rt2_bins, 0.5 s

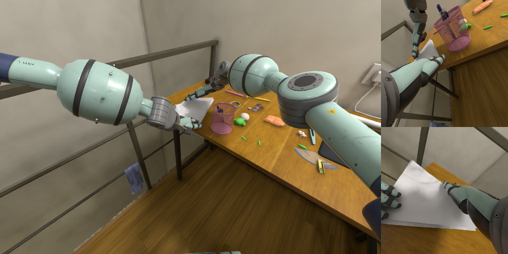R 746 -83 739, -10 3 -99, 71 70 -5, 28, tips 55 104 74, 26 143 97, 1 150 105, -17 145 97. L 546 0 725, 3 -1 -100, -89 45 -4, 30, tips 55 -104 74, 27 -144 97, 4 -153 102, -18 -145 97. Camera 129 -4 1124, 78 -3 -62, -4 -100 0

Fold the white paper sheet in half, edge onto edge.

0 128 128 128 128 128 128 185 128 128 128 128 128 128 131 132 126 128 128 128 128 128 128 128 128 128 215 128 128 128 128 128 128 129 128 129 128 128 128
